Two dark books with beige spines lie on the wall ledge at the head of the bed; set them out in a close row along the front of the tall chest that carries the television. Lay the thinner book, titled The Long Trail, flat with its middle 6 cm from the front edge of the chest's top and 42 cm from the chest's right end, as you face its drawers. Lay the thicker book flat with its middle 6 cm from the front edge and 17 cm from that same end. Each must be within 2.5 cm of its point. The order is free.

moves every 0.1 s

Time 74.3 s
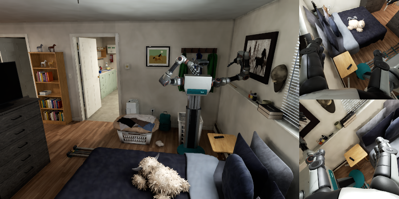C518 R631570743578551463441536427126t500425645i523574647m500574647r477574647e537608773 L745562773448558437423500564126t500576645i523426647m500426647r477426647e811599835

R461514477507517499500
R450519474509521499500
R439524473511525498500
R429528474512528497500
R419533477513532497500
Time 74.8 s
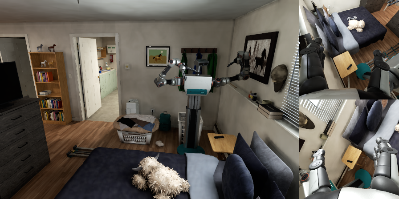C518 R602582729560557444420549465126t500425645i523574647m500574647r477574647e521614787 L745562773448558437423500564126t500576645i523426647m500426647r477426647e811599835

R410536483514535497500
R402539491514538497500
R396542501514540497500e468507560
R393542514513541496500e472505565
R393542526512542497500e478503566
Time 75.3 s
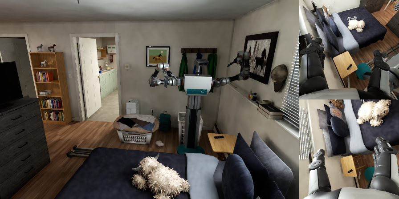C518 R547604726519570432425556536126t500425645i523574647m500574647r477574647e503619817 L745562772448558437423500564126t500576645i523426647m500426647r477426647e811599835

R395540538512543498500
R399537549511543498500
R406533558509542499500
R416527565508540500500
R426522569507537501500
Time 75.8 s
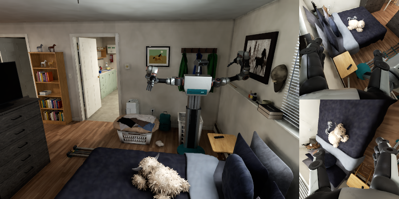C518 R493624753474582449479547586126t500425645i523574647m500574647r477574647e498619854 L745562773448558437423500564126t500576645i523426647m500426647r477426647e811599835

R436517569506534502500
R447512567505531502500
R457508562504527503500
R467505554504523503500
R476503543503518502500e508496522
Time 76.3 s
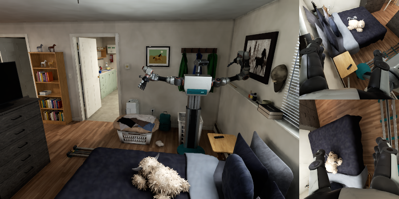C518 R465630789450583476526540588126t500425645i523574647m500574647r477574647e504613879 L745562773448558437423501564126t500576645i523426647m500426647r477426647e811599836

R484502531502513502500
R490501519501508502500
R496501508
R499500502501501500500
hold
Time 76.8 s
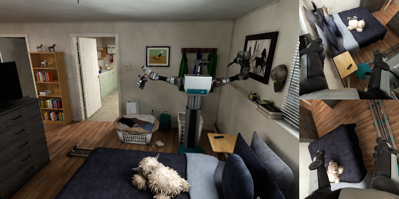C518 R460630799446583485536539584126t500425645i523574647m500574647r477574647e506612884 L745562773448558437423501564126t500576645i523426647m500426647r477426647e811599836

hold
hold
B500500502
B500500506
B500500513
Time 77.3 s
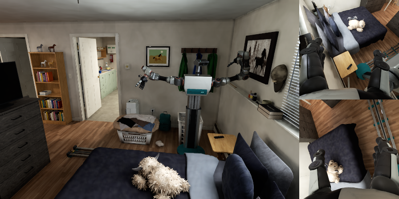C518 R460630797446583485536539585126t500425645i523574647m500574647r477574647e505612882 L746562773449558437422501563126t500576645i523426647m500426647r477426647e811599837

B500500519
B500500525
B500500530
B500500536
B500500541
